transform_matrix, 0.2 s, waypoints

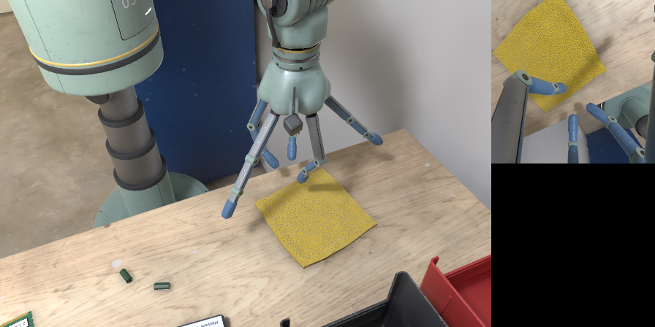R 562 -230 931, 0 0 -100, -81 59 0, 41, tips 0 -26 191, 139 -45 165, 16 22 191, -16 22 191, -136 -44 168. Camera 703 -677 1410, -31 63 -71, 92 40 -5
matrix: -0.593 -0.805 0.001 0.562 -0.805 0.593 0.003 -0.230 -0.003 0.001 -1.000 0.931; gripper: 0.041; thumb: 0.000 -0.026 0.191; index: 0.139 -0.045 0.165; middle: 0.016 0.022 0.191; ring: -0.016 0.022 0.191; little: -0.136 -0.044 0.168

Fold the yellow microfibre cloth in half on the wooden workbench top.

matrix: -0.589 -0.808 -0.003 0.562 -0.808 0.589 0.001 -0.230 0.001 0.003 -1.000 0.904; gripper: 0.042; middle: 0.015 0.022 0.191; ring: -0.016 0.021 0.191; little: -0.139 -0.045 0.165
